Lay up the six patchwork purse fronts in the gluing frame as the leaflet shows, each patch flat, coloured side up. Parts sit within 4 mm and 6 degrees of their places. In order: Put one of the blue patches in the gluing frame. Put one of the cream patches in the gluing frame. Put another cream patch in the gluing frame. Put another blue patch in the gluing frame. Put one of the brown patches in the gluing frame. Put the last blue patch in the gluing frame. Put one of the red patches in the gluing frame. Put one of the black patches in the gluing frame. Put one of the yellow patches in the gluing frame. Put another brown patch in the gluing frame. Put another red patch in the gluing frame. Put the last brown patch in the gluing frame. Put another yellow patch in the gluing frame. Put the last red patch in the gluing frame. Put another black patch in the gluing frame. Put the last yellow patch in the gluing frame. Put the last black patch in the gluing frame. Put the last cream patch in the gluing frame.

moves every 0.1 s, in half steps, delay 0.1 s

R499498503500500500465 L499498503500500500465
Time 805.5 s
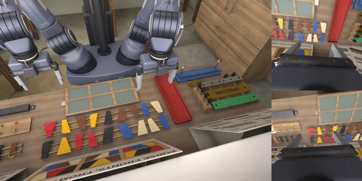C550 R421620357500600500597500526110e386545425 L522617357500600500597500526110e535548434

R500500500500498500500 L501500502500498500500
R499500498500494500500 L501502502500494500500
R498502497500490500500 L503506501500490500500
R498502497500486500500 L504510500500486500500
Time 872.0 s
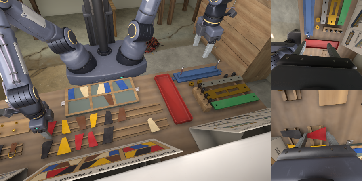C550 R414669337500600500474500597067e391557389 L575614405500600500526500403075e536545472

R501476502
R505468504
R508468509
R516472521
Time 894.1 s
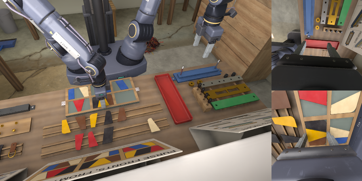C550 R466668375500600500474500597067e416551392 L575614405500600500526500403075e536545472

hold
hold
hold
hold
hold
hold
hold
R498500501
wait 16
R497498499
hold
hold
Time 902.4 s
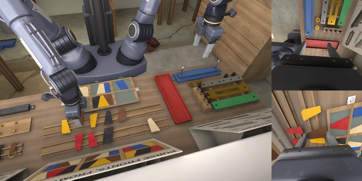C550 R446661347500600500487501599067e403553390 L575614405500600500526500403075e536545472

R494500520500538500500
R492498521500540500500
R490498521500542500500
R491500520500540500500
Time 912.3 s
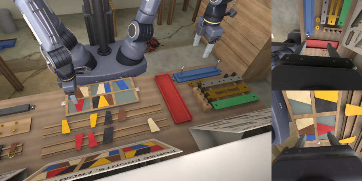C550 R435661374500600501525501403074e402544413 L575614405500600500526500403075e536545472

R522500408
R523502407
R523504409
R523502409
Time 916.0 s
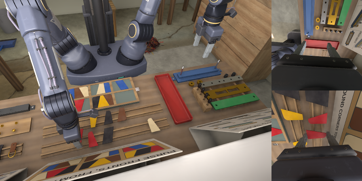C550 R449661324500600500534500406067e423558383 L575614405500600500526500403075e536545472

R519498526500466500500
R521498529500462500500
R521500529500460500500
R521500529500460500500
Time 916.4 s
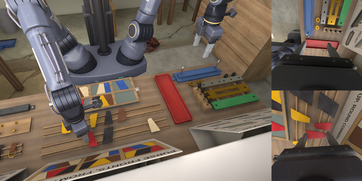C550 R454661330500600500556501417067e422556385 L575614405500600500526500403075e536545472

R521500529500460500500
R524498530500460500500
R523498528500458500500
R523498528502458499500
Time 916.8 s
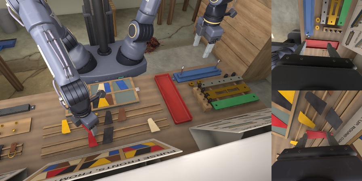C550 R458661335499600500577501437067e422555386 L575614405500600500526500403075e536545472

R521498529500460500500
R521498529500460500500
R523498528500460500500
R523500528502460499500
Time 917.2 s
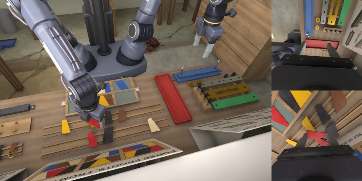C550 R463661341499600500593501463067e422555387 L575614405500600500526500403075e536545472

R524500530500460500500
R522500531499460498500
R524498530499460498500
R520500528500460500500
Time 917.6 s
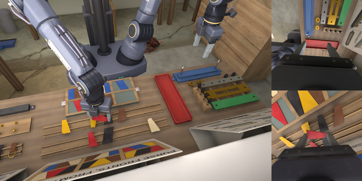C550 R468661347500600500600500491067e422554388 L575614405500600500526500403075e536545472

R523500528500460500500
R522500531500458500500
R521498529500460500500
R523498528500460500500
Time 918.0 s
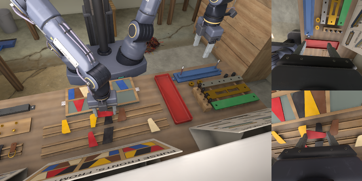C550 R473661353500600499598500520067e423554388 L575614405500600500526500403075e536545472

R524498527500460500500
R523500528500460500500
R524498530502460499500
R522498531502460499500
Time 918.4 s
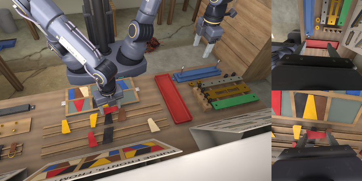C550 R479661358500600500588500547067e424554388 L575614405500600500526500403075e536545472

R521498529500460500500
R521498529500460500500
R523498528500460500500
R523500528500460500500
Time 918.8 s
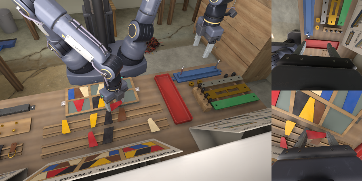C550 R483661364500600500571500571067e425555388 L575614405500600500526500403075e536545472

R523500528500460500500
R524498530499460498500
R523498528499460498500
R521498529500458500500
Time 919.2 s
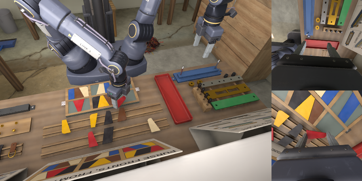C550 R489661370500600499547500588067e428555387 L575614405500600500526500403075e536545472

R521498529500460500500
R522498526500460500500
R523498528500460500500
R523500528502460499500
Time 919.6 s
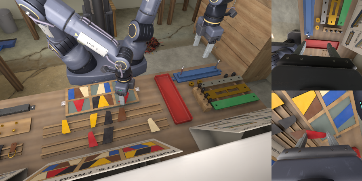C550 R493661375500600500520500598067e430556387 L575614405500600500526500403075e536545472

R524500530502460499500
R520500528500460500500
R519502526499464498500
R517506523499470498500
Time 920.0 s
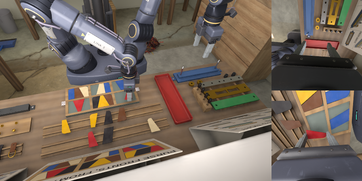C550 R498661381500600500491500600067e433558385 L575614405500600500526500403075e536545472

R511510517500478500500
R507514515500482500500
R504518510
R500518504500496500500
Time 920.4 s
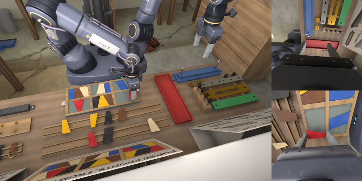C550 R501664384500600500475500597067e436560384 L575614405500600500526500403075e536545472

R498516501500498500500
R497514502
R497512502
R498510501
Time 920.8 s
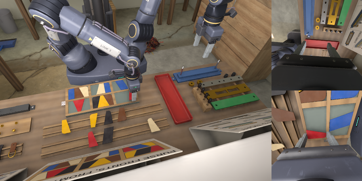C550 R501667385500600500474500597067e438561383 L575614405500600500526500403075e536545472

hold
hold
hold
hold
hold
hold
R498500501
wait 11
R497500502500500500507
hold
R498498501
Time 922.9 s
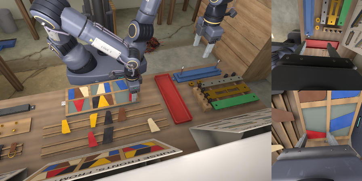C550 R501668385500600500474500597067e439562383 L575614405500600500526500403075e536545472

hold
hold
hold
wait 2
R498490501
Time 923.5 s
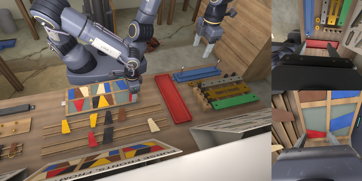C550 R501668385500600500474500597074e439562383 L575614405500600500526500403075e536545472

R497480499
R495474496
R494474490
R488478474
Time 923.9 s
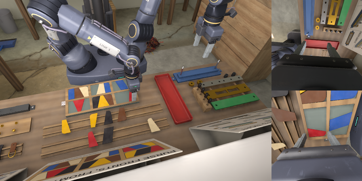C550 R501665384500600500474500597074e437561384 L575614405500600500526500403075e536545472

R481482455
R473488436
R470494424
R468500421e470516472
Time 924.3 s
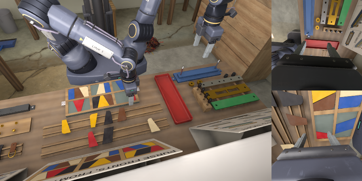C550 R497662373500600500474500597074e432560382 L575614405500600500526500403075e536545472

R470504427
R475510438
R483516454
R488518474
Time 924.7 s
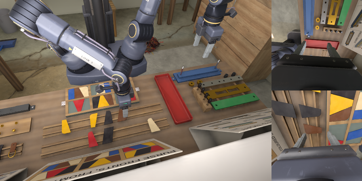C550 R491663359500600500474500597074e427564377 L575614405500600500526500403075e536545472

R492520488
R496520498
R498518501
R499512503
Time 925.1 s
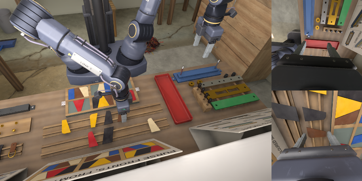C550 R490667357500600500474500597074e427566375 L575614405500600500526500403075e536545472

R499508503
hold
R498502501
hold
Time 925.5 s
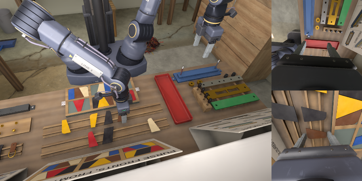C550 R490669357500600500474500597074e428567374 L575614405500600500526500403075e536545472

hold
hold
R498498501500500500490
hold
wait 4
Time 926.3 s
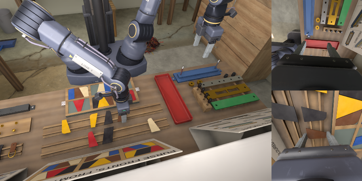C550 R490669357500600500474500597068e428567374 L575614405500600500526500403075e536545472

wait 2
R498488501
R498478501
R498470501500502500500
R497470502500504500500
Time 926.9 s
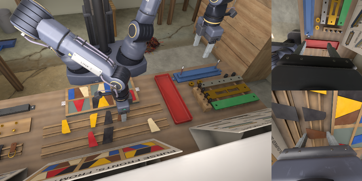C550 R490666357500600500474500597067e427566375 L575614405500600500526500403075e536545472

R493474504500508500500
R490478506500514500500
R488484510500522500500
R484492512500530500500
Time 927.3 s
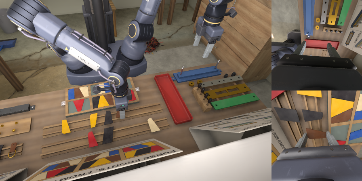C550 R489661357500600500482500598067e425563377 L575614405500600500526500403075e536545472

R484496515500534500500
R483498518500538500500
R483500518500540500500
R480500517500542500500
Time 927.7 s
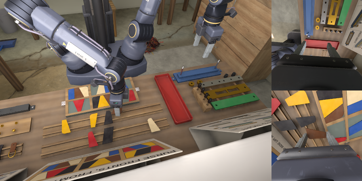C550 R486661361500600500507500600067e424560380 L575614405500600500526500403075e536545472

R479500516500540500500
R480498517500540500500
R482498516500540500500
R482498516500542500500
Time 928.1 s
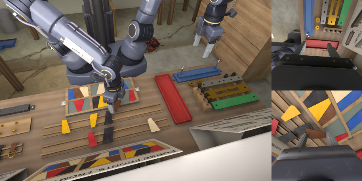C550 R483661364500600500536500593067e423557384 L575614405500600500526500403075e536545472

R482498516500540500500
R482498516500540500500
R481498519500540500500
R481498519500540500500
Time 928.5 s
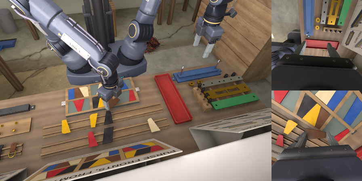C550 R479661367500600500561500579067e422554388 L575614405500600500526500403075e536545472

R480498517500540500500
R482500516500540500500
R482500516500540500500
R483498518500540500500
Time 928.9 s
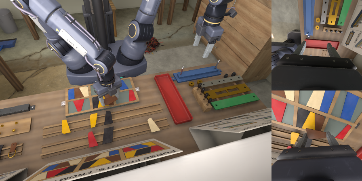C550 R476661370500600500581500558067e421551392 L575614405500600500526500403075e536545472

R480498517500542500500
R480498517500540500500
R482498516500540500500
R482500516500540500500
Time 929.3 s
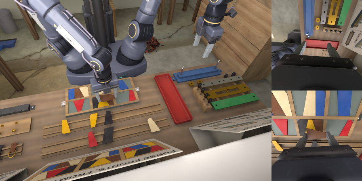C550 R472661374500600500595500532067e420549397 L575614405500600500526500403075e536545472

R482500516500540500500
R482500516500540500500
R483498518500542500500
R480498517500542500500e487494513
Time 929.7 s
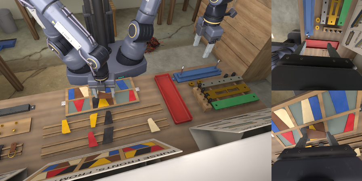C550 R469661377500600500600500503067e419547400 L575614405500600500526500403075e536545472

R482498516500540500500
R482500516500538500500
R482500516500540500500
R480500517500542500500
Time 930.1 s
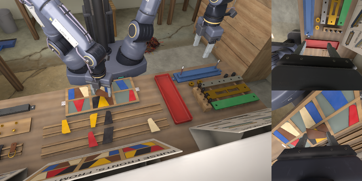C550 R465661380500600500597500474067e417546403 L575614405500600500526500403075e536545472

R480500517500542500500
R479498518500540500500
R479498518499540498500
R481498519499540498500
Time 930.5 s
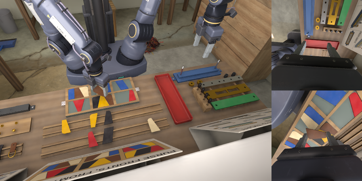C550 R461661384500600500585500447067e415544407 L575614405500600500526500403075e536545472

R483500518500540500500
R482498516501540502500
R480498517500540500500
R480498517500540500500
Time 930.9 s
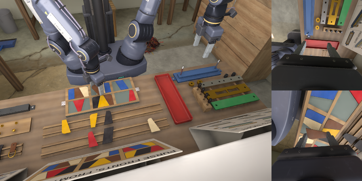C550 R458661387500600500565500424067e413543411 L575614405500600500526500403075e536545472

R482500516500540500500
R484500515500540500500
R484502515498536501500
R485504514498530501500
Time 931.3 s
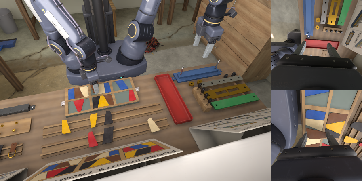C550 R454661390500600500541500409067e410542414 L575614405500600500526500403075e536545472

R488510510500522500500
R491516508500516500500
R494518506500510500500
R498518504
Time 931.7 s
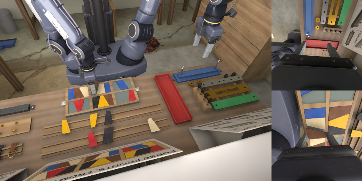C550 R452664392500600500527500404067e411542415 L575614405500600500526500403075e536545472

R498518501
R498516501
R498512501
R498508501499502498500
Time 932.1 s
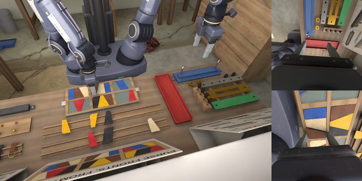C550 R452667392499600500526500404067e415543413 L575614405500600500526500403075e536545472

hold
R498502501500500500500
hold
hold
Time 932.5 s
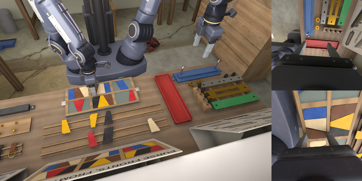C550 R452668392500600500526500403067e416543413 L575614405500600500526500403075e536545472

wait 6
R498500501
R498500501500500500514
R498500501500500500507
hold
hold
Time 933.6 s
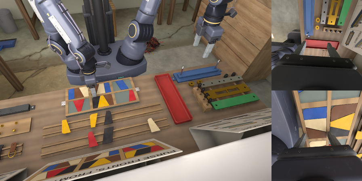C550 R452668392500600500526500403081e417543412 L575614405500600500526500403075e536545472

hold
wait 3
R498490501
R498482501
R499476498
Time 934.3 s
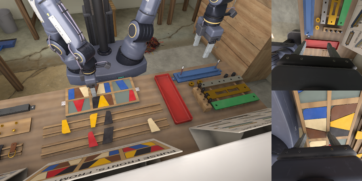C550 R452668392500600500526500403074e416543413 L575614405500600500526500403075e536545472

R497476495
R493478485
R487482475
R480488461
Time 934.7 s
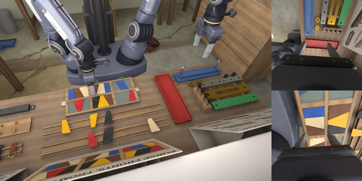C550 R452663391500600500526500403074e411542415 L575614405500600500526500403075e536545472

R474492445
R470496434
R468496423
R466498417500500500500
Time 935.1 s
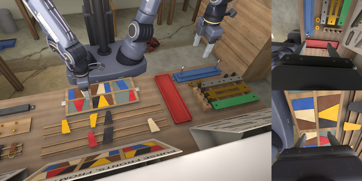C550 R447661380500600500526500403074e408543413 L575614405500600500526500403075e536545472

R462500415
R459502414
R461500416
R464498421
